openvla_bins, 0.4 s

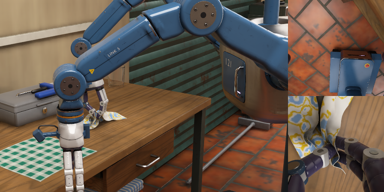R -160 62 1591, 21 96 19, 92 -14 -36, 0, tips 0 -8 146, 12 3 148, -12 5 147. L -166 193 1066, -1 96 29, -22 -29 93, 126, tips 0 75 145, 12 -74 147, -12 -74 147. Camera 567, 1 -96 -29

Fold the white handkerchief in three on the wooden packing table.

119 135 134 114 135 97 0 128 128 128 128 128 128 128 128 128 128 128 128 128 128 128 255 128 128 128 128 128 128 128 128 128
